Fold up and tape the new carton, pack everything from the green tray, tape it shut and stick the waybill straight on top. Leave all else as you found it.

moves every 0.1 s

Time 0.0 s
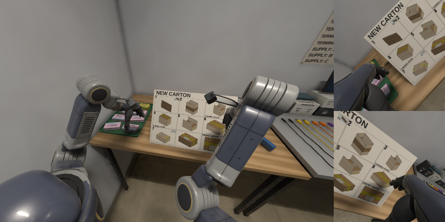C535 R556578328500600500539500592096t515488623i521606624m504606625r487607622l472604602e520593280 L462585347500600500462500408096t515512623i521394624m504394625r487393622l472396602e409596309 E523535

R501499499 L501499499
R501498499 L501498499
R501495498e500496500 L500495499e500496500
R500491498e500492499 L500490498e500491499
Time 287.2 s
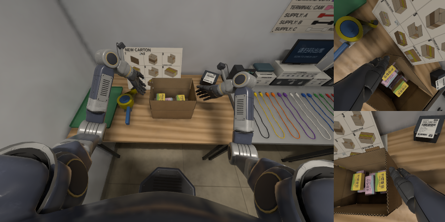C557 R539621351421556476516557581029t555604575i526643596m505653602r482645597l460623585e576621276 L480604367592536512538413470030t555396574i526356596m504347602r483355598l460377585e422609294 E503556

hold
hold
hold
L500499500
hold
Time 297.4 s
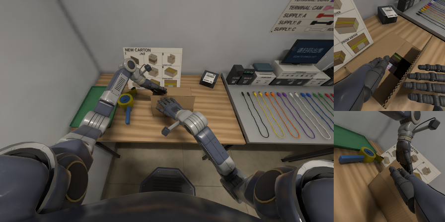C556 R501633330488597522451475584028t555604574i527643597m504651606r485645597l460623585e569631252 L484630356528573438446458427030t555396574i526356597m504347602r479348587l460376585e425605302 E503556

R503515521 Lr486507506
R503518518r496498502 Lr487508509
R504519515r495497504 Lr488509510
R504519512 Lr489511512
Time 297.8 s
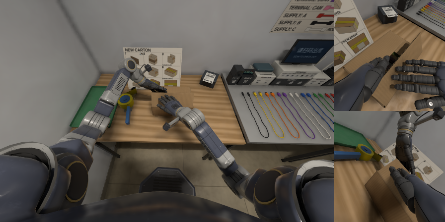C556 R501638338487596523451474583029t555604574i527643597m505652604r483647595l460623585e570630255 L484630356527573437446458427030t555396574i526356597m504347602r478347586l460376585e425604302 E503556

R504515508r496496504 Lr490511513
R503510504m498501498r497498502 Lr490512514
Rm498500498r498498503 Lr491514516
Rm498500498r498496504 Lr492514516
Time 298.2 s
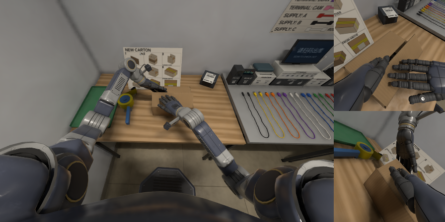C556 R502641340487596523451473583029t555604574i527643597m506654602r481647595l460623585e570630254 L484630356528573438446458427030t555396574i526356597m504347602r478348587l460376585e425604302 E503556

Rm498500498r499496504 Lr493514516
R509504512499502500500m497500498r499497503 L498507497r493515516
R521503534503503503500m497500497r499496505 L498505497r494516517
R526505545506505504500e514493513 L498504497r494516517
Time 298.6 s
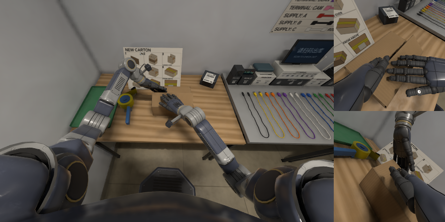C556 R505641346485595527453469583029t555604574i527643597m506654602r482644598l460623585e572629256 L484630356528573438446458427030t555396574i526356597m504347602r479350590l460376585e426604302 E503556

R520512540507506504500m496501495e508496508 L499504497r495517517
R512519527506505503500i499499501m499500499r500499500 L499504496r496518517
R507526513503504502500i499499502m501499503r502502497 Lr496519517
R504530505501503501500i499499502m502498504r502503497 Lr497518516
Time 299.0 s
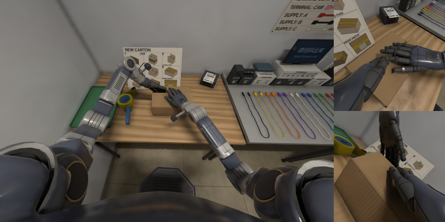C557 R510647359481591537460459582031t555604574i528647592m503654599r481642600l460623585e573629256 L483629356528573438447457427030t555396574i526356596m504347602r480355596l460376585e425604301 E503556

R502532502i498496506m502497504 Lr497518516
R502527500i498494508m501500501 Li503500501r496518515
R501516499 Li503501501r495518515
Rt501499502i500497504m500499502r500501499
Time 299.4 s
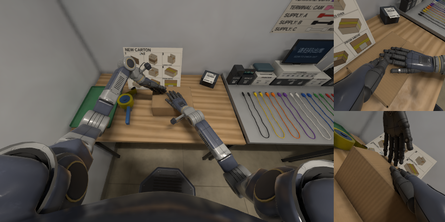C556 R510655360481590538461457582030t555605573i526645595m505655600r482646596l460623585e572630254 L483628356528573438448457426030t555396574i527356597m504347602r482359601l460376585e425604301 E503556

Ri500496504m500499502r500501499 Lr495515512
Rt501498503i500495505m500498502
Rt502498503 Lr495512510
Rt501498503m499498503 L501505495r495512509
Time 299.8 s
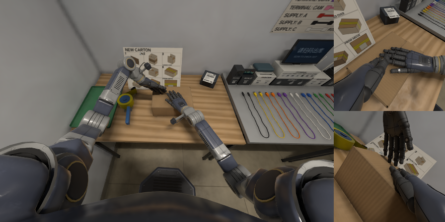C556 R510655360481590538462457582029t556605573i526644596m505654600r482647595l460623585e571630254 L483628356528573438448458426029t555396574i527357597m504347602r482360602l460376585e425604301 E503556

Rt502498503m499498503 L501498495r495510508
Rt499499503i500496505 L500489496r495509508
Rt500498503m500495505 L500479498r497507506e499486510
Rt501497503m500494506 L500471500r501495497
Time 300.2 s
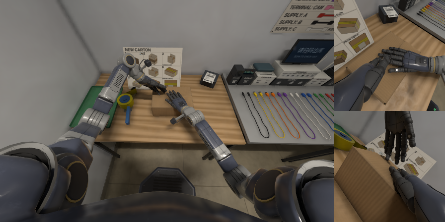C557 R510655360480590539462457582029t556604574i526643597m504654602r482647595l460623585e571630254 L483623355527571435448454428029t555396574i527357597m504347602r478369610l460376585e425601303 E503556

Rt499498503m500498501 L500472500r504490492
R502509497t501498502 L501478499r504489491
Rt500499502i501497503m499499499 L500488499r503494494
Rt500499501m499499499 Lr501497496
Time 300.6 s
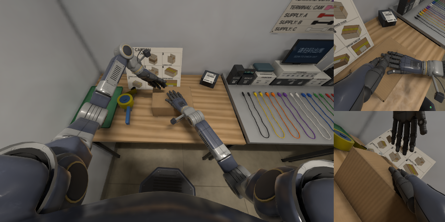C557 R510654360480590539462456581029t555603575i526643598m504653603r482647595l460623585e571630254 L483614355527570434448453429029t555396574i527357597m504347602r482358601l460376585e425597306 E503556

Rt502498501i501497502m499499499 L500500500r501500499
Rt502498501m500499499 Lr500496495
Rt501499501i500498502 Lt502501501i499500501r500495494l499499498
Rm499496501 Lt516514508i498507508m500504504r500498498
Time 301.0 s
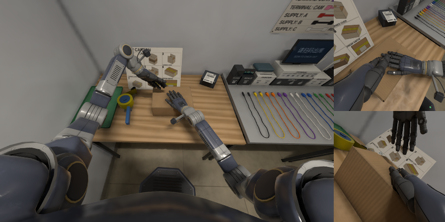C557 R510655360480590538462457582030t556603574i527643596m505654601r482647595l460623585e572630254 L483614355527570433448453429030t556396574i527357597m504347602r483359602l460376585e425597306 E503556

Rt500499502m499498500 Lt523541526i496520518m500517514r501504503l501501501
Rt499499503i500496505m499502496 Lt507570542i495529522m500531519r503519513l505507508
Rt501498503m500503496 Lt466589543i496528518m500533516r504528517l509513513
Rt500498503m500499502 Lt444579527m500526511r503524513l509514512
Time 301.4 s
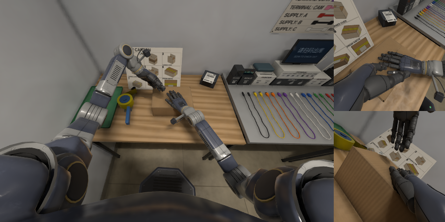C557 R510655360480590538462457582030t556604574i527644596m504655597r482647595l460623585e572630254 L483614355527570434448453429066t568461616i522384619m504376621r486376615l465384594e425597306 E503556

Rm500501501 Lt453550508i499510505m500518505r502515506l507510508
Rm500500502 Lt476525498m500510502r501509503l503506504
Rt501498503m500499503 Lt489509498
Rt499499503 L500501500501497500500t493493500i500507501m500508499r500509500l501505503
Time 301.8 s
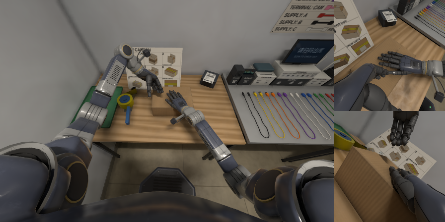C557 R510655360480590538462457582031t556604574i527644596m504655599r482647595l460623585e572630254 L483614355527570434448453429096t520511623i521395625m504393626r487393622l471396602e425597306 E503556

L497504502504491501500t495484501i500512501m500512500r500512500l502508505
Rt500499503 L493507505506485502500t497487501i500511500m500512500r500511500
Ri499496505m501498502 L490510506508479502500t499491500i500507499m500513500r500512500l501506503
L488512507510475502500t500495500i500507499m500512500r500512500l500510503
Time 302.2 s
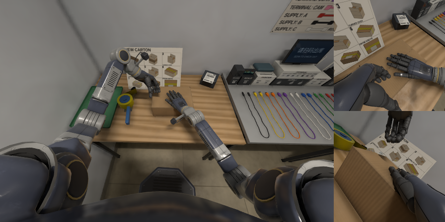C557 R510655360480590538462457582030t556604575i527644597m504654601r482647595l460623585e571630254 L481617357538576447466458416074t515497626i521408626m505407625r488406622l473405607e421603300 E503556

Rt501498503m501498503 L485512507510474502500t500490498i500499500m499500500r500506500l500505502
Rt501498502i500497503 L484513507510475502500t501480497i500505501m500499500e493522472
L483514507510474501500t500503499i500504500m500504500r500503500l500504500e496522470
Rt502498502m501497503 L482514506509474500500t500503500i500503500m500505500r500503500
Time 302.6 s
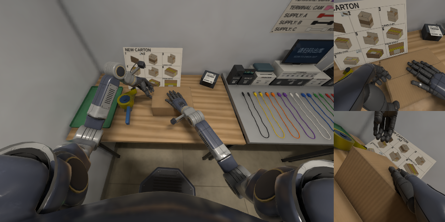C556 R510655360480590538462457582031t556603575i527644596m504655601r482647595l460623585e571630254 L474624362552583478504472404055t516483624i521413626m504411625r488413622l473411609e419614287 E503556

Rt500499502i500496504 L480516505509474500500i500501499m500505500l500503500
Ri500495504 L479517504509474500500t500494500i500501500m500501500
Rt502498502 L478517502508474500500t501480498i500509500m500504500
Ri499496504 L478516501508474501500t500501500i500502500m500501500
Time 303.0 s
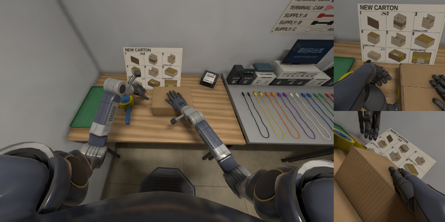C556 R510655360480590539462457582030t556604575i527643596m505654601r482647595l460623585e572630254 L465631365554583510541484410052t515483624i521417626m504416625r488416622l473414609e424624272 E503556

Ri499495505 L478516500508474501500
L478514498508473501500
Ri499495506 L477512495508473501500
Rt501498501m500497504 L477510493509474502500
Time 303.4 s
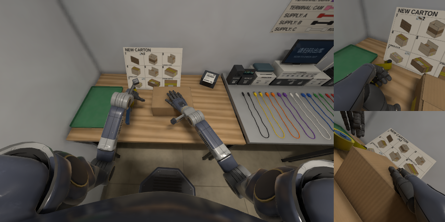C556 R510655360480590538462457582030t556603575i527643596m505654601r482647595l460623585e572630254 L454637366543581541574495433058t515489624i521417625m504417625r488416622l473414609e434631259 E503556

Rt501499501 L477508491509474503500
Rt500499501i499496505m500496504 L477507490509474504500
Rm500498502 L478508488510474504500
Rm500497503 L479511487511474505500
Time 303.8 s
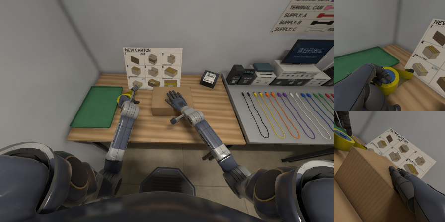C556 R510655360480590539462457582030t556604574i527643597m504654601r482647595l460623585e572630254 L443640362518574565594506467058t515490624i521416625m504417625r488416622l473414609e442633249 E503556

Rt500499502m500496504 L480515485511475505500
Rt502498502 L482517484511477505500
Rt500499502 L486518485510481505500
L491514489507487504500
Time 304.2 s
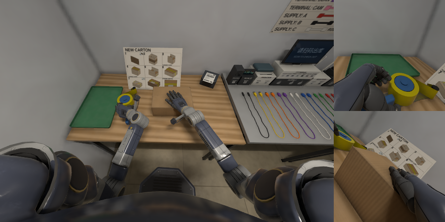C556 R510655361480590539462457582030t556604574i527643597m504654601r482647595l460623585e571630254 L434647356488563577599516502058t515490624i521416625m504417625r488416622l473414609e446633244 E503556

Rt499499502 L496507495
Rm500496505 L499502499501498500500
hold
Rt499499502
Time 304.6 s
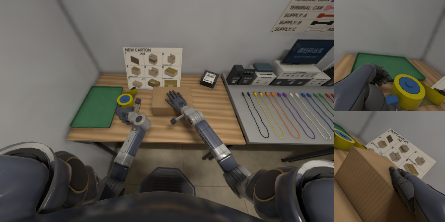C556 R510655361480590539462457582030t555604574i526643597m504654602r482647595l460623585e571630254 L433649355483560578598517508058t515490624i521416625m504417625r488416622l473414609e446633244 E503556

Ri500496504 L500503499
L499512499
L499520500499501500500
L499521503
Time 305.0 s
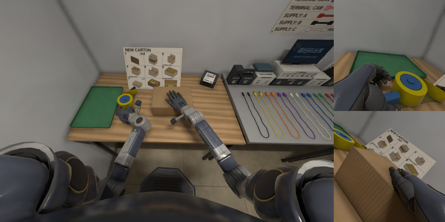C556 R510655361480590539462457582030t555604574i527643597m504654602r482647595l460623585e571630254 L433654355484561578598517507058t515490624i521416625m504417625r488416622l473414609e446633243 E503556

L499518504
Rt500499502m501496505 L499512503
L500507501
Rm501496504
